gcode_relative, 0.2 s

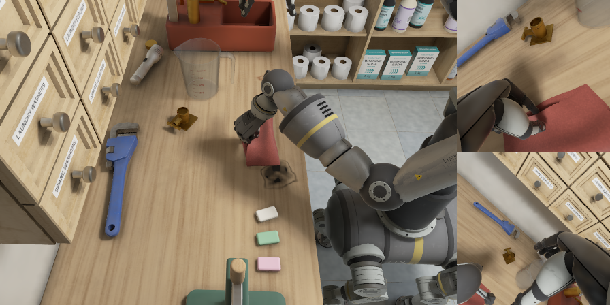R 545 -75 361, 0 0 -100, 100 0 0, 81, tips 13 -10 103, 18 89 104, 3 90 105, -11 90 102, -24 88 86. L 564 -25 26, -25 -14 -96, -94 -21 28, 4, tips 12 -28 105, 13 -53 105, 5 -36 59, -8 -34 52, -18 -34 46. Camera 606 612 773, 2 -61 -79, -100 -3 0

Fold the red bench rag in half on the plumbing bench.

T2 G91 G1 X2.0 Y0.1 Z4.6 A0.0 B-1.0 C0.0 S28.8
T2 M100 (thumb) 0.6 4.2 -0.5
T2 M100 (index) 0.1 -3.5 -0.4
T2 M100 (middle) 0.0 0.0 1.4
T2 M100 (ring) -0.2 -0.2 0.2
T2 M100 (little) 0.4 0.5 1.3
